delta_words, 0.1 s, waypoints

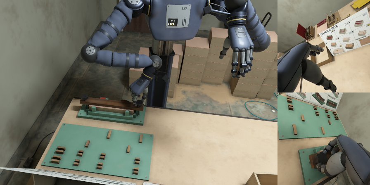R 29 799 862, 0 100 0, -77 0 -64, 18, tips 14 24 124, 15 68 125, 7 45 63, -10 43 56, -22 42 51. L 338 439 684, 0 100 0, -14 0 99, 96, tips 15 12 123, 21 -106 124, 4 -106 125, -13 -107 122, -28 -104 102. Base. Camera 902, 2 65 76, 100 -3 0

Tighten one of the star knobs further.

R right 1 up 1 near 2 cw 2 close 16t507527492i504477492m500500500r500500500l500500500 L right 0 B500500500
